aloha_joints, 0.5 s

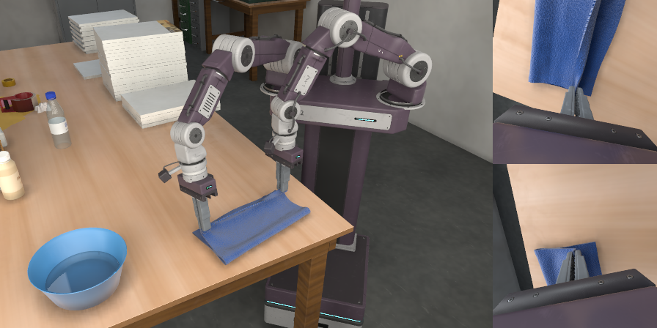R joints 18 67 67 16 43 5, 549 -294 803, 11 16 -98, -54 -82 -20, 5. L joints -52 55 97 -1 29 19, 308 -128 802, 0 1 -100, -55 -84 -1, 5. Torso joints 664. Camera 1392 63 1546, -82 -23 -52, -27 96 0
[-0.907, 0.955, 1.690, -0.010, 0.503, 0.336, 0.04, 0.308, 1.174, 1.163, 0.272, 0.759, 0.081, 0.04, 0.664]

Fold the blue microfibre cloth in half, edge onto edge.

[-0.945, 1.003, 1.652, -0.002, 0.488, 0.367, 0.16, 0.348, 1.202, 1.165, 0.285, 0.745, 0.021, 0.18, 0.664]
